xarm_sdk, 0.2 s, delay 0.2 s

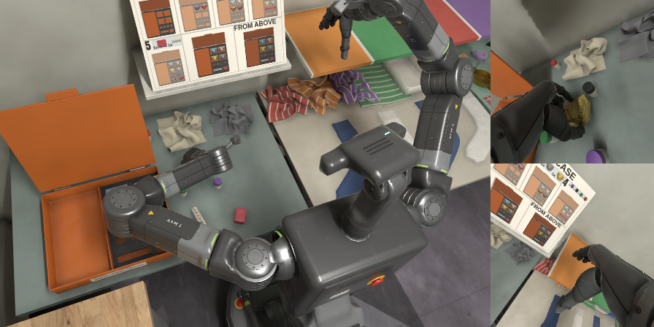R 471 -150 1306, 0 0 -100, 100 0 0, 96, tips 15 -12 123, 21 106 124, 4 106 125, -13 107 122, -28 104 102. L 469 237 841, 1 0 -100, -86 -50 -2, 37, tips 15 -10 124, 16 -79 126, 6 -45 63, -10 -42 56, -22 -42 51. Base. Camera -132 360 1901, 46 -23 -86, -34 -94 7
right.set_servo_cartesian([470.7, -149.8, 1306.3, 180.0, 0.0, 89.9])
right.set_gripper_position(850)
right.move_thumb(15.0, -12.0, 123.1)
right.move_index(21.1, 105.6, 124.2)
right.move_middle(4.0, 106.2, 125.3)
right.move_ring(-12.5, 106.7, 121.6)
right.move_little(-28.1, 104.4, 102.2)
left.set_servo_cartesian([469.1, 237.1, 840.8, -179.1, -0.2, -59.9])
left.set_gripper_position(330)
left.move_thumb(15.1, -9.6, 124.5)
left.move_index(16.4, -79.3, 125.7)
left.move_middle(6.1, -44.5, 63.2)
left.move_ring(-10.4, -42.2, 56.0)
left.move_little(-21.9, -41.6, 51.0)
base.move(0.0, 0.0, 0.0)

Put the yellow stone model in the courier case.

right.set_servo_cartesian([471.1, -149.7, 1306.1, 180.0, -0.1, 89.9])
right.move_thumb(14.9, -11.9, 123.1)
left.set_servo_cartesian([469.0, 237.4, 842.8, -179.1, -0.1, -59.8])
left.set_gripper_position(202)
left.move_thumb(18.3, -37.6, 120.4)
left.move_index(17.4, -52.3, 119.7)
left.move_middle(6.1, -45.5, 62.3)
left.move_ring(-10.6, -42.4, 55.7)
left.move_little(-21.4, -41.0, 51.8)
base.move(0.1, -0.1, 0.0)
